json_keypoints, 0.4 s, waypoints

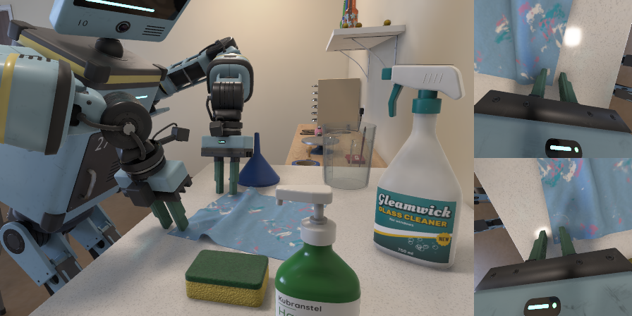R 409 -311 16, 14 36 -92, 97 -23 6, 25. L 456 -124 15, 0 -21 -98, -97 24 -5, 24. Camera 647 -806 261, -23 94 -24, 97 23 -3
{"right": {"points": [392.0, -354.5, 126.4, 387.2, -306.1, 14.5, 430.7, -316.3, 17.2]}, "left": {"points": [455.5, -98.6, 132.0, 434.2, -118.7, 13.6, 477.2, -129.3, 15.9]}}

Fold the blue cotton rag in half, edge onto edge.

{"right": {"points": [392.1, -354.4, 123.4, 387.2, -306.1, 11.4, 430.7, -316.3, 14.1]}, "left": {"points": [455.7, -98.6, 127.0, 434.1, -118.7, 8.6, 477.3, -129.3, 10.9]}}
